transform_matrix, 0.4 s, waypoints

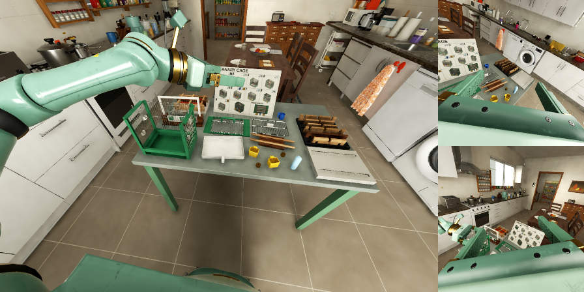R 466 -189 680, 81 59 -7, 58 -75 32, 110. L 543 63 458, 57 -77 -29, -78 -62 8, 110. Base. Head 10 47. Camera 138 13 613, 68 12 -73, 17 -98 0
right matrix: -0.134 0.578 0.805 0.466 0.296 -0.752 0.589 -0.189 0.946 0.317 -0.070 0.680; gripper: 0.110
left matrix: 0.239 -0.784 0.572 0.543 -0.185 -0.615 -0.766 0.063 0.953 0.077 -0.292 0.458; gripper: 0.110
base: 0.000 0.000 0.000
head: 0.176 0.815

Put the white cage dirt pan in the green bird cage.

right matrix: -0.133 0.578 0.805 0.467 0.297 -0.752 0.589 -0.188 0.946 0.317 -0.072 0.680
left matrix: 0.239 -0.784 0.572 0.544 -0.185 -0.615 -0.766 0.064 0.953 0.078 -0.292 0.458
base: -0.009 -0.033 0.026
